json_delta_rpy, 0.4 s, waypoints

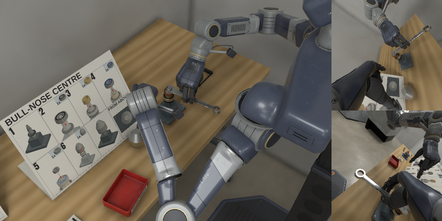R 387 37 125, 2 5 -100, -17 98 4, 12, tips 16 34 124, 24 62 126, 6 61 126, -10 43 56, -22 42 51. L 442 221 183, 29 0 -96, -40 91 -12, 70, tips 15 12 123, 15 -103 124, 7 -44 75, -10 -40 66, -21 -39 60. Base. Camera -100 815 1077, 41 -53 -75, -79 -61 0

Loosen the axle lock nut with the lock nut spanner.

{"right": {"position": {"x": 7.9, "y": -23.3, "z": 0.0}, "rotation": {"roll": -0.5, "pitch": 0.3, "yaw": 14.5}, "grip": 0.00, "thumb": {"thumb_x": 0.0, "thumb_y": 21.0, "thumb_z": -8.0}, "index": {"index_x": -2.6, "index_y": -15.8, "index_z": -6.3}, "middle": {"middle_x": -0.8, "middle_y": -13.5, "middle_z": -6.0}, "ring": {"ring_x": -0.1, "ring_y": 0.3, "ring_z": -0.1}, "little": {"little_x": 0.7, "little_y": -0.9, "little_z": 0.6}}, "left": {"position": {"x": 0.3, "y": 0.0, "z": -0.2}, "rotation": {"roll": 0.0, "pitch": 0.1, "yaw": 0.0}, "grip": 0.74, "thumb": {"thumb_x": 0.1, "thumb_y": 0.0, "thumb_z": 0.1}, "index": {"index_x": -0.2, "index_y": -2.0, "index_z": -0.2}, "middle": {"middle_x": 0.0, "middle_y": 0.0, "middle_z": -0.1}, "ring": {"ring_x": 0.0, "ring_y": -0.2, "ring_z": -0.1}, "little": {"little_x": 0.2, "little_y": 0.0, "little_z": -0.1}}}
